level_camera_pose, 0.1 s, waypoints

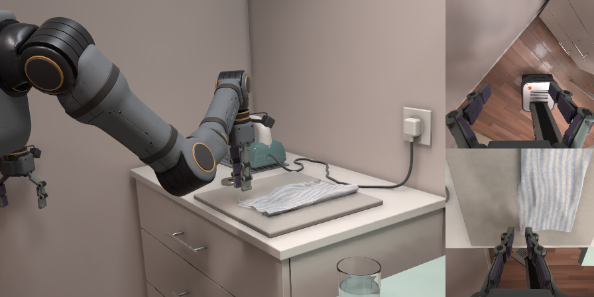R 20 397 1321, 3 100 2, 48 0 -88, 22. L -568 479 1485, 0 100 0, 97 0 -25, 106. Camera 1312, -2 23 97, 100 7 0
R505599580503600502548500412022 L358620621500600500597500475106

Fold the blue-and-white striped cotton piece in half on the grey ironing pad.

R503607578502600502547501412022
